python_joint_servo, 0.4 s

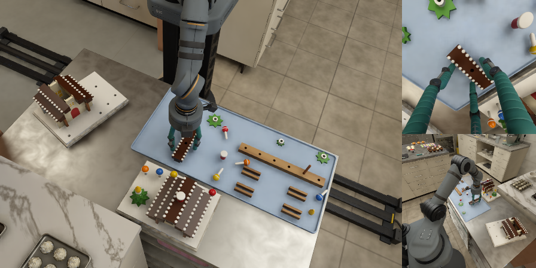R joints -54 34 48 93 -12 46 8, 537 274 27, 0 0 -100, -1 100 0, 70. Torso joints 755. Base. Camera 1060 494 1008, -50 -16 -85, -42 90 8
arm.servo_j([-0.947, 0.586, 0.835, 1.616, -0.205, 0.803, 0.141])
arm.gripper.move(0.070)
torso.move(0.755)
base.move(0.000, 0.000, 0.000)

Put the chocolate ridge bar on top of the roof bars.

arm.servo_j([-0.946, 0.585, 0.835, 1.613, -0.205, 0.805, 0.141])
arm.gripper.move(0.050)
